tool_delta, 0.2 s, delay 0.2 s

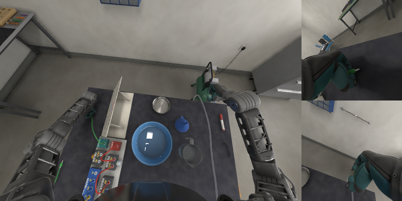R 348 565 253, -16 99 4, 24 0 97, 12, tips 17 28 107, 17 66 107, 7 44 74, -10 41 66. L -500 847 196, 13 98 -17, 79 0 61, 2, tips 18 -34 105, 19 -57 107, 6 -44 72, -10 -40 64. Base. Head 0 69. Camera 855, 0 93 36, 100 0 0

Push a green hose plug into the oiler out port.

R500500500500500500499t500500500i500500500m500500500r500500499 L494500479500500500498t502483492i503516491m500500496r500500495 B500500500
